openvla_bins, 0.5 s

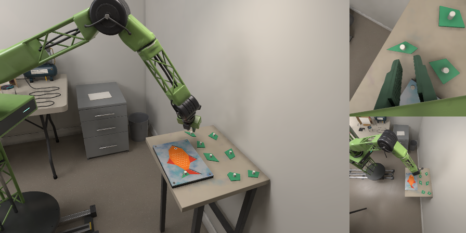R 90 72 1185, 16 48 86, 92 25 -31, 22. Base. Camera 695, 6 -87 -49

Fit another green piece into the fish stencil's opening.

129 124 142 132 101 108 54 128 128 128
